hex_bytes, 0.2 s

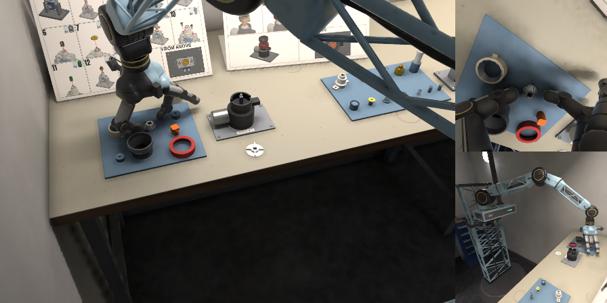R -189 677 731, 3 100 2, 67 -4 74, 43, tips 0 -34 159, 30 124 157, 0 32 161, -30 124 157. Base. Camera 693, 0 73 69, 100 0 0

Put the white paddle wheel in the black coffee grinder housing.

7FD80183C800800800CC38008197FE8008008008007B4802800800800800800800
